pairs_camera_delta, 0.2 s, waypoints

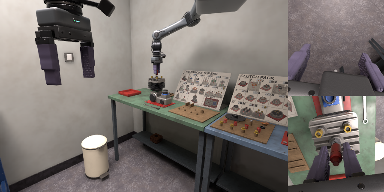R 107 -203 1303, 1 97 25, -72 18 -67, 28. L -155 -45 340, 1 97 25, 32 -24 92, 94. Base. Camera 403, -1 -97 -25

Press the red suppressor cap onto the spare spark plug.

R: position x=+0 y=+0 z=+0 grip=+6 | L: position x=+0 y=+0 z=+0 | base forward=+0 left=+0 turn_left=+0.0
